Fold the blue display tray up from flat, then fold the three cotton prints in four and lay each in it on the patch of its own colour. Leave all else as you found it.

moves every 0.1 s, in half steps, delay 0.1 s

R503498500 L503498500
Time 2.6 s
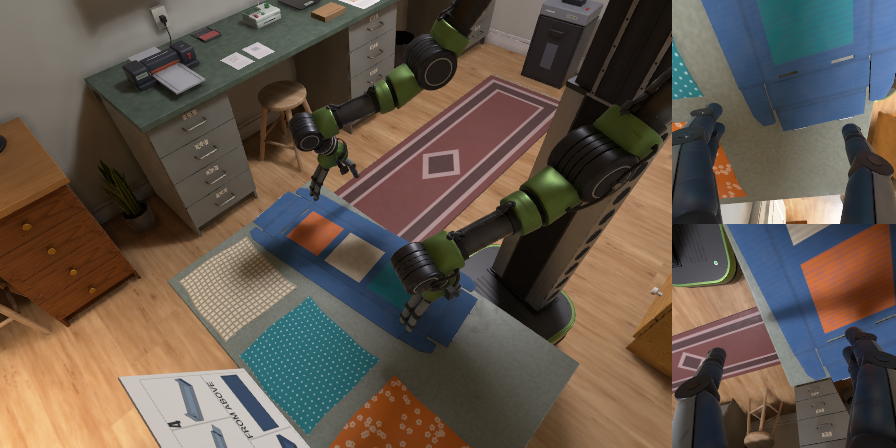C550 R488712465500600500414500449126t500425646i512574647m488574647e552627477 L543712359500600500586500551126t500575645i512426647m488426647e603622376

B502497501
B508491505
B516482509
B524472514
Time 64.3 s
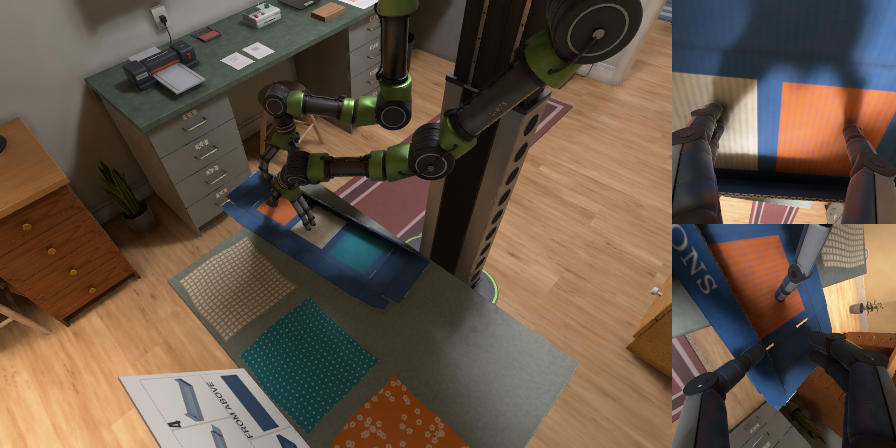C550 R439721489460577450430439462047t500471645i512534647m488534647e533671498 L453734456500600499422501563126t500576645i512426647m488425646e547655428

Rt500506500
Rt500504500 Lt500496502m500513504
R492504496t500503500
R497502503494502505500t500502500 Lm500514505
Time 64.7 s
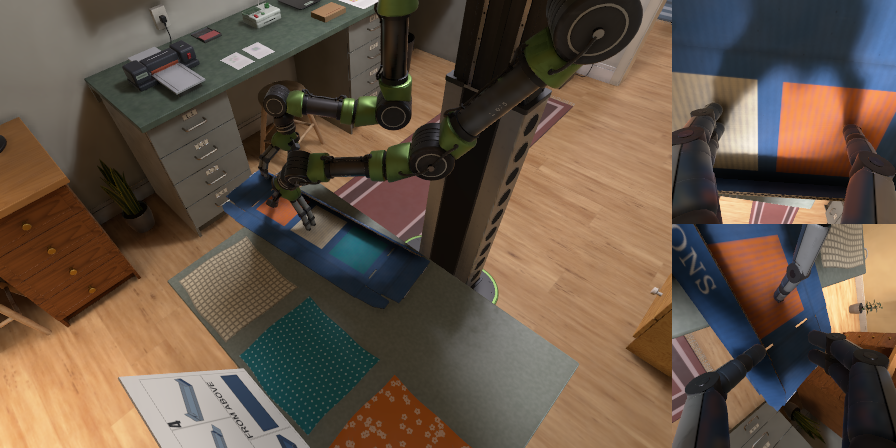C550 R439721488460577449430439462047t500471645i512534647m488534647e533671498 L453734456500600499422501563126t500576645i512426647m488426646e547655428

R502498509491502508500t500501500
R509496516486500512500t500499500
R514496522485500513500 Lt500495503
R516500525485500513500t500498501
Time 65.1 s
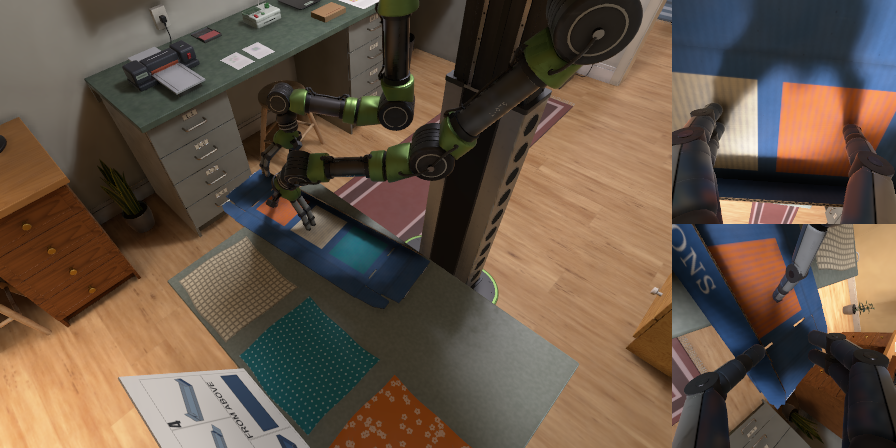C550 R440720490457572445433434466047t500471645i512534647m488534647e536671497 L453734456500600499422501563126t500576645i512426647m488426647e547655428

R518502527488500510500t500496501
R516504525491500508500t500495501 Lt500495502
R515504524t500495501
R512502521495502504500
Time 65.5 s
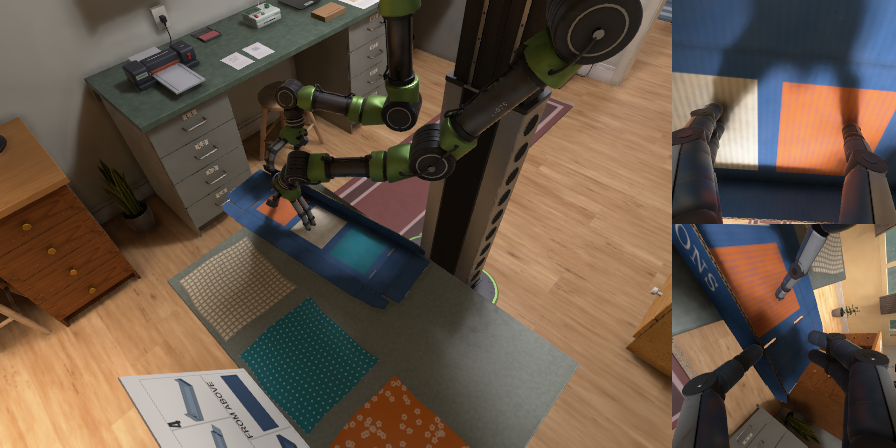C550 R443719495453566441437429470051t500466646i512534647m488534647e539671494 L453734456500600499422500563126t500575646i512426647m488425647e547655427

R513498518t500497500 Li500513504
Rt500498500
L514536501t500495501m500515504
R500500503
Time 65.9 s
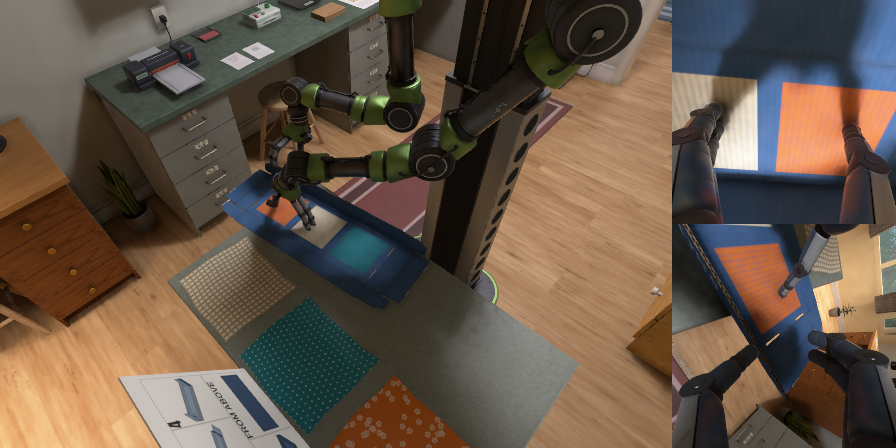C550 R445719497452565441437428471055t500462646i512534647m488534647e540670493 L453734456500600499422500563126t500576646i512426646m488425646e547655427

Rt500501500
Rt500502500 L513536502t500494502m500515505
hold
Rt500503499 Lt500494503
R497502500 Lt500494503
R494502500
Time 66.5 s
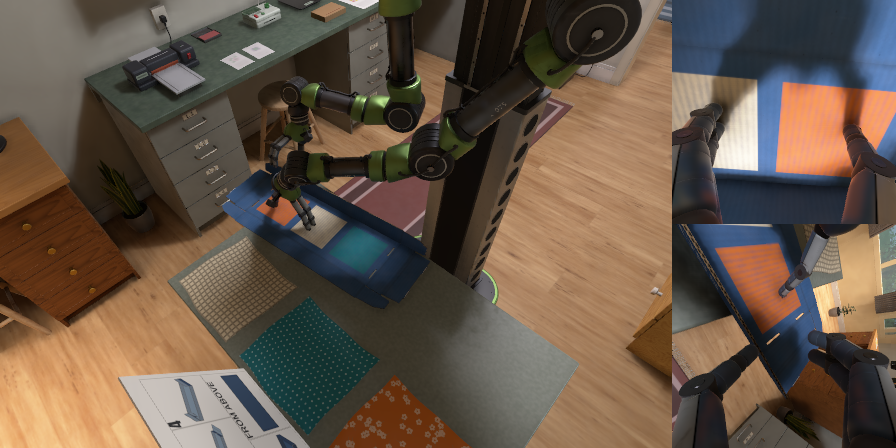C550 R445719497452565441437428471054t500463645i512534647m488534647e540670493 L453734456500600499422501563126t500576645i512426646m488426646e547655428

Rt500503500
R494502500
R496502501 Lt500493503
Rt500504500
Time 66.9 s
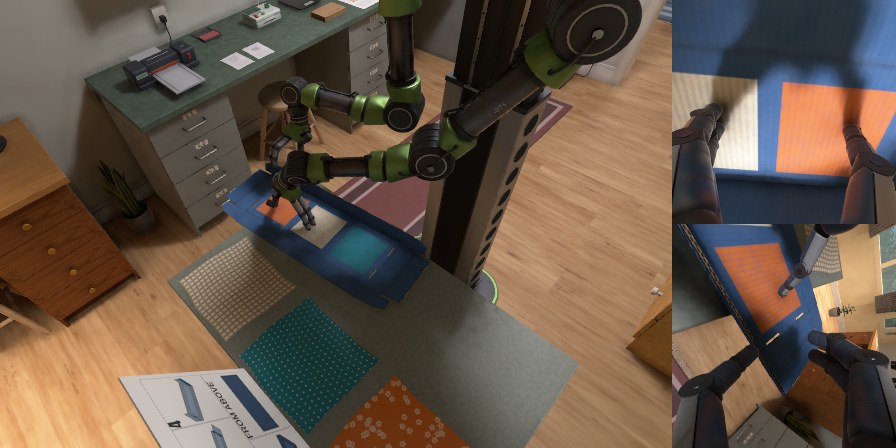C550 R445719497452565441437428471054t500463646i512534647m488534647e540670493 L453734456500600499422501563126t500576645i512426646m488426646e547655428

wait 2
R501508504 Li500513505
R505514509498500501500 Lt500493503m500516505
R508520512
R508522512
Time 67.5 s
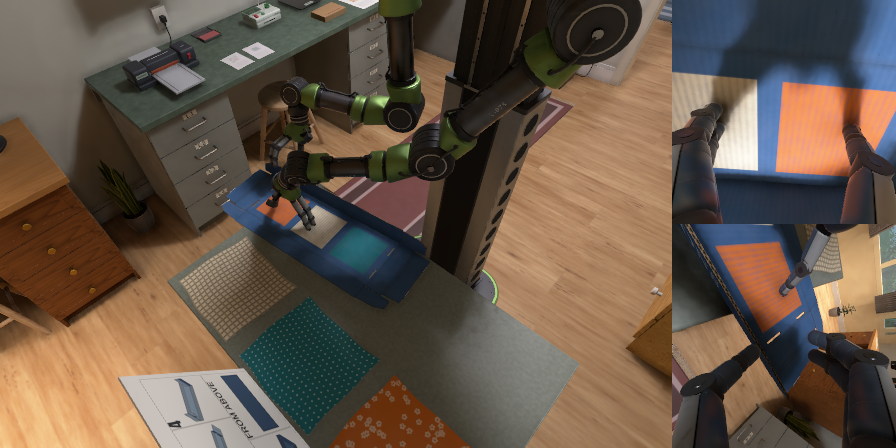C550 R446721498452565441437427471051t500466645i512534647m488534647e540670493 L453734456500600499422501563126t500575645i512426647m488426646e547655428

R505516509498500501500t500500499 Lt500493503
R502510506t500498500
hold
Li500514504
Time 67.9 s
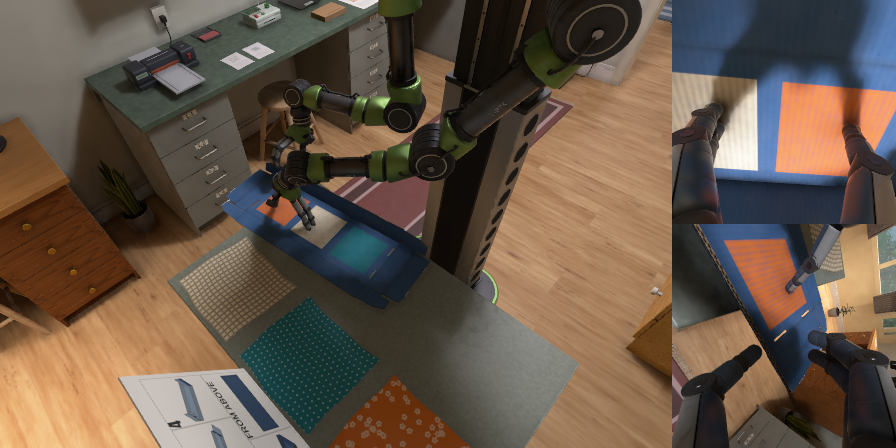C550 R446722499452564440438427472051t500466645i512534647m488534647e541670492 L453734456500600499422501563126t500575645i512426647m488426646e547655428

hold
hold
R498486504510494505500
R499470508523486512500
R499458511533480517500 Lm500516506
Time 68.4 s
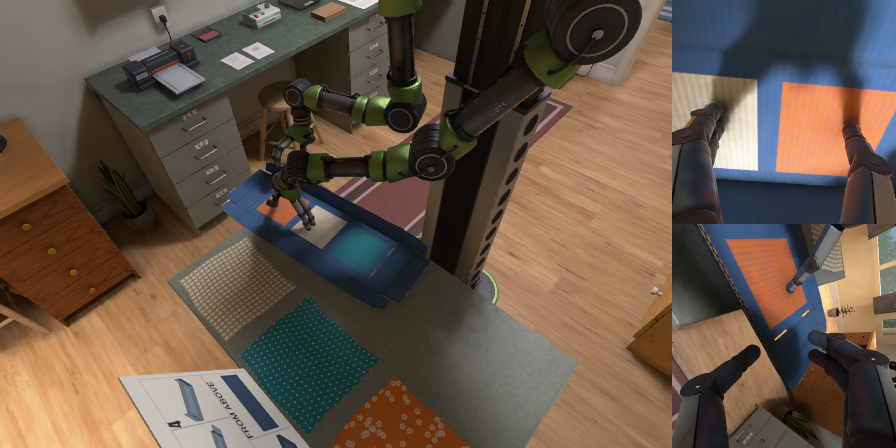C550 R446721500452565442440427467052t500465645i512534647m488534647e541670492 L453734456500600499422501563126t500575645i512426647m488426646e547655427

R499456511534478518500 Li500514504
R492464506526472515500
R484474500516466510500
R476484497510460505500 Lm500516505
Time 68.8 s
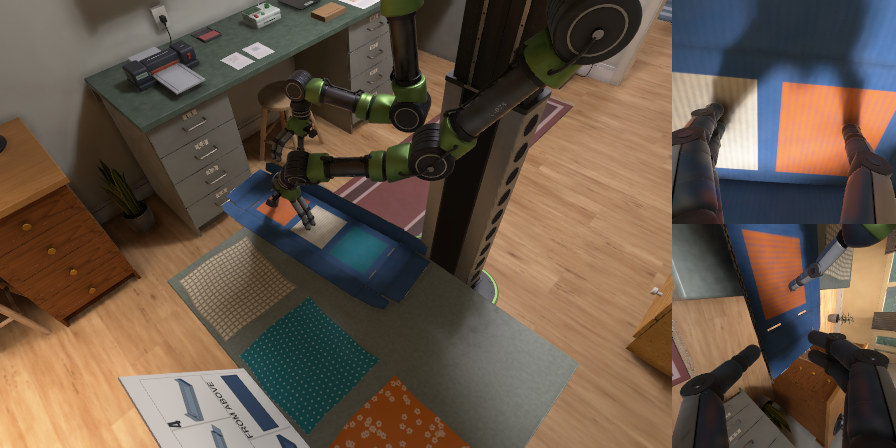C550 R446714501454570446453429448052t500465645i512534647m488534647e543670492 L453733456500600499422501563126t500575645i512427647m488426647e547655428

R472488492506456500500
R472490489504454499500 Li500512504m500516504
R472490489504452499500
R472492489502452499500
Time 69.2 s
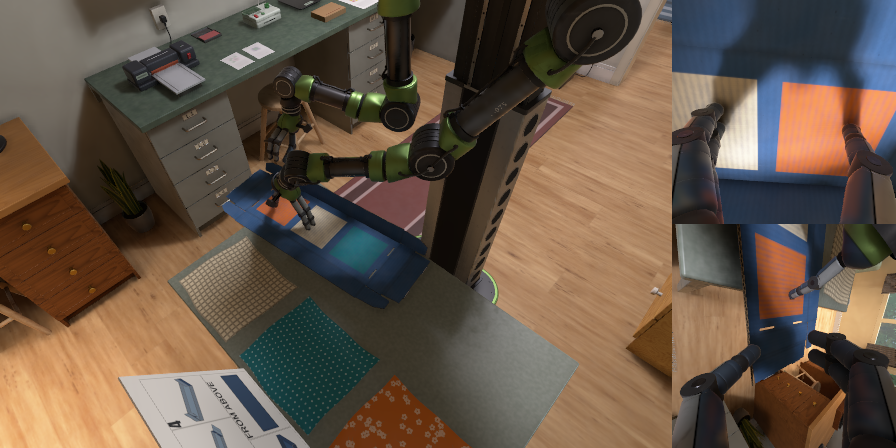C550 R442713499468572438468430436052t500465645i512534647m488534647e535671496 L453734456500600499422501563126t500575646i512427647m488426647e547655428

R471492491502452499500 Li500512504
R471492491502454499500
R471492488503454497500 Li500511504
R471490488504454499500
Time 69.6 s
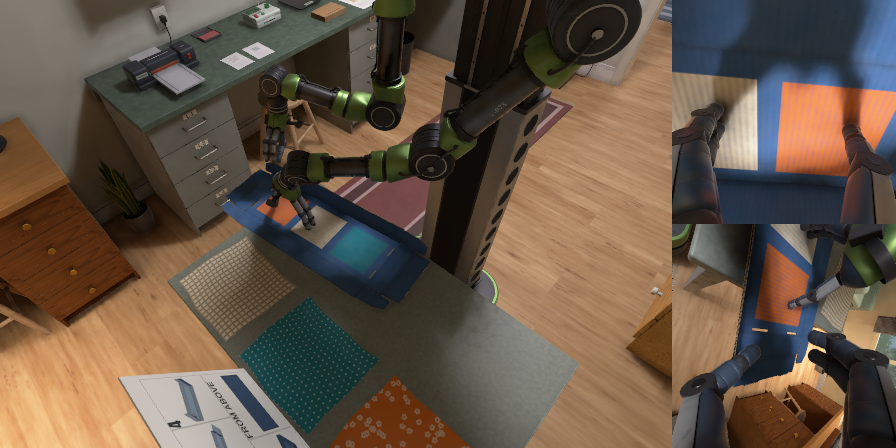C550 R439711497486573433485431429052t500465645i512534647m488534647e525672499 L453734456500600499422501563126t500575646i512427647m488426647e547655428

R473490486504452499500
R473492486503452497500 Lt500493503
R471492485503454497500
R473496481505456493500
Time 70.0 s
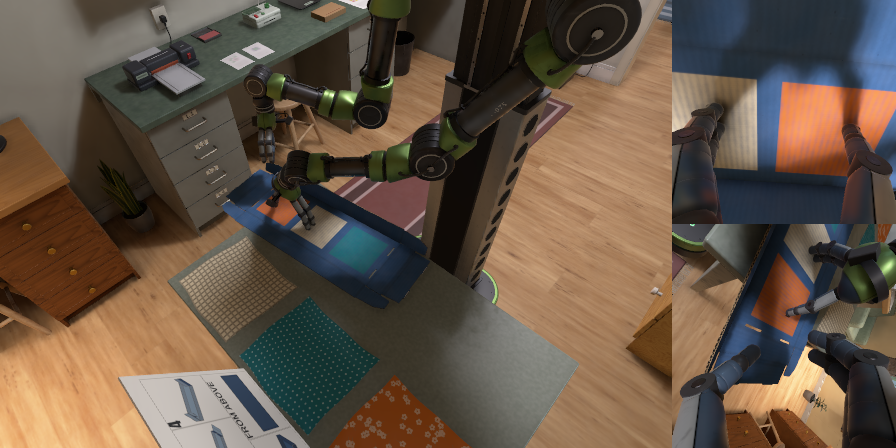C550 R435710495505574433504433426052t500465645i512534647m488534647e516671501 L453733456500600499422501563126t500575646i512427647m488426647e547655428

R475498477508456491500
R478502474508456488500
R477502473511456488500
R478502471510456487500 Lt500493502i500511503
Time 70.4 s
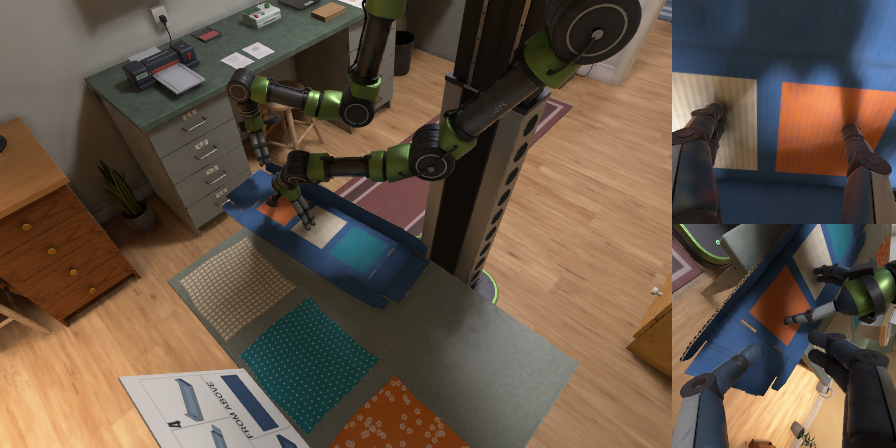C550 R432710492524576440518435426052t500465645i512534647m488534647e505669501 L453733456500600499422501563126t500575646i512426647m488426647e547655428

R478502471510456487500
R478504471510456487500
R478504471511456488500
R480504470511456488500 Li500511504
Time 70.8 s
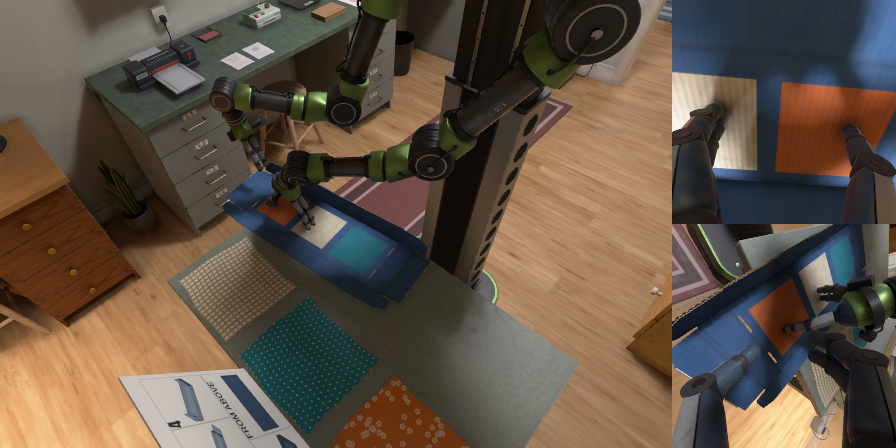C550 R429710487544576452531437429052t500465645i512534647m488534647e495666499 L453734456500600499422501563126t500575645i512426646m488426646e547655428

R480502470511456488500
R480502470510456487500
R480502470511456488500 Lt500494503m500517505
R480504470511456488500
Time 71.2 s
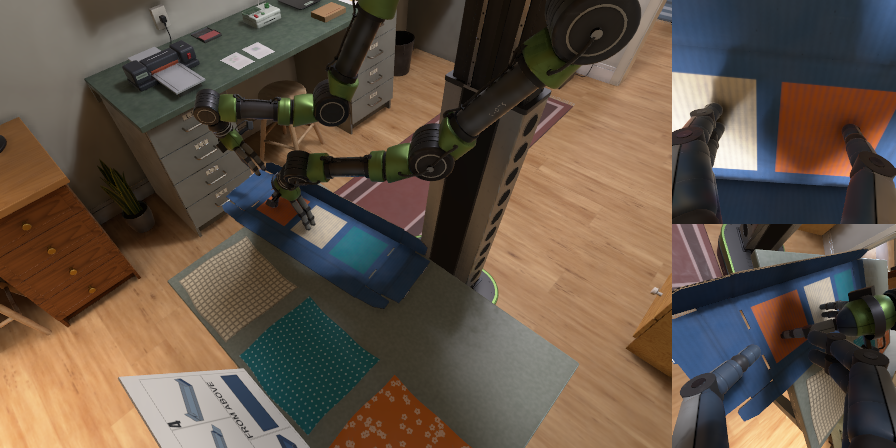C550 R426710483559575469544439434052t500465645i512534647m488534647e486663495 L453734456500600499422501563126t500575645i512426646m488426646e547655428

R480504470511456488500
R480504470510458487500
R483502470508460488500 Li500510504
R488502479506470492500
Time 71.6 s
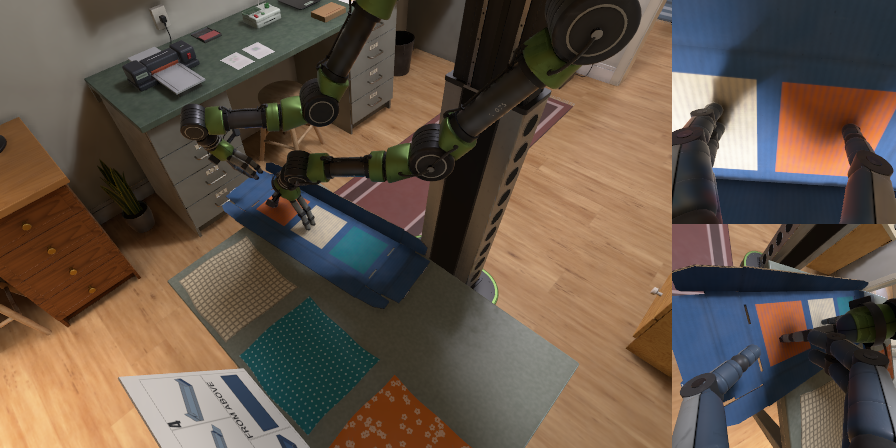C550 R423711478570571491555438444052t500465645i512534647m488534647e479658490 L453734456500600499422501563126t500575646i512426647m488426646e547655428

hold
hold
hold
hold
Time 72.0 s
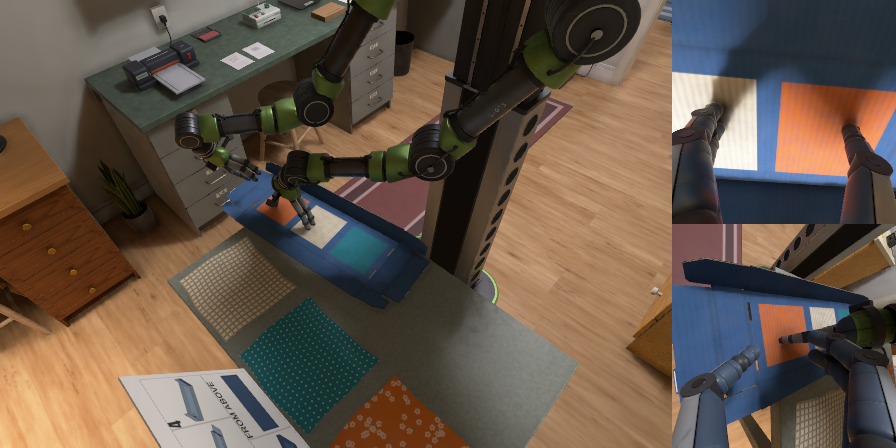C550 R422711477571570495558439446052t500465645i512534647m488534647e477657488 L453734456500600499422501563126t500575646i512426647m488426646e548655428

L514534501
L514528501
L514522501t500495502
L514516501
Lm500516505
L514514504m500515505
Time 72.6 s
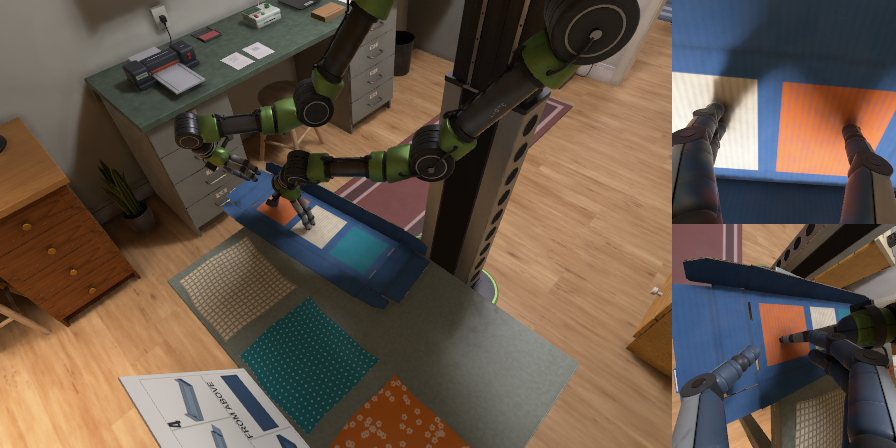C550 R422711477571570495557438446052t500465645i512534647m488534647e477657488 L453733456500600499423501563126t500575645i512428648m488428647e548656427

L516514507502504499500i500508502
L522514510i500507502m500513504
L527514514502506499500t500493503
L531514515500506500500i500504501m500510503
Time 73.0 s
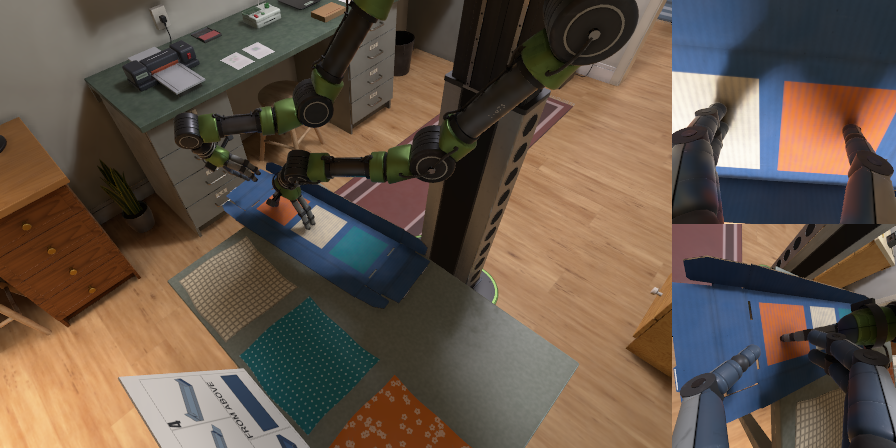C550 R422711477571570495557438446052t500465645i512534647m488534647e477657488 L454733457501600499423501564126t500576645i512430648m488430648e549657428

L536514517500508500500i500503501
L539516522500508500500i500501500m500507502
L543516523502510499500m500506502
L545516525502510499500t500495502i500499500m500505502
